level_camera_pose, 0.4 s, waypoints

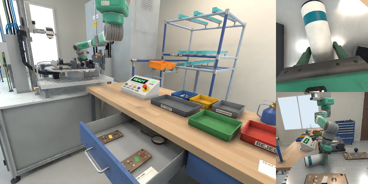R -596 171 1554, 18 93 32, 87 0 -49, 73. Camera 528, 1 28 96, 100 -5 0
R351543638518593532587500451073

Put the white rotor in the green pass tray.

R353542641536565566588500452073
